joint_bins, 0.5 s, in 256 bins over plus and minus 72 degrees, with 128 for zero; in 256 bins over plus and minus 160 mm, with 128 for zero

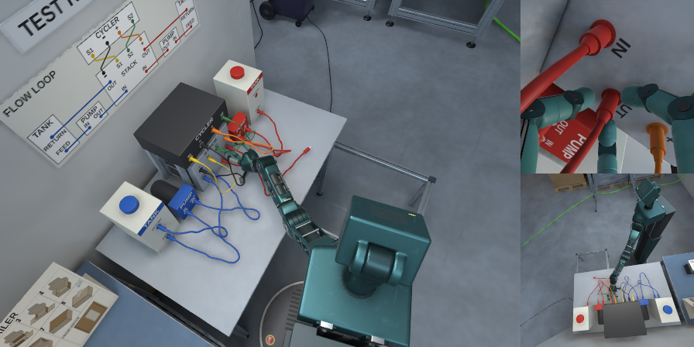R joints -39 41 58 14 -60 -30, 579 518 904, 44 89 -16, -2 18 98, 29, tips 0 -22 152, 21 12 152, -20 11 152. Torso joints 606. Base. Camera -133 109 2055, 47 19 -86, 27 -96 -6

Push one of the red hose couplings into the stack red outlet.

132 105 176 128 102 131 50 128 128 129 128 128 128 128 128 128 128 128 128 128
